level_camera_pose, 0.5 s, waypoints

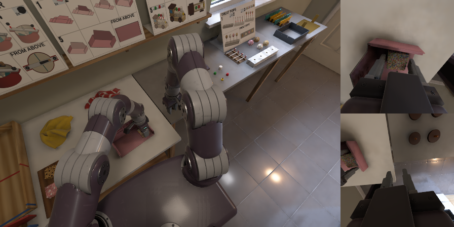R 10 734 492, 0 100 -1, 77 0 63, 30. L -162 829 405, 0 100 0, 64 0 -77, 64. Base. Camera 863, 0 84 54, 100 0 0
R503684373500600499577500563030 L459707351500600500564500423064 B500500500

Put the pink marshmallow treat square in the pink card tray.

R502684373500600500578500563030 L451694343
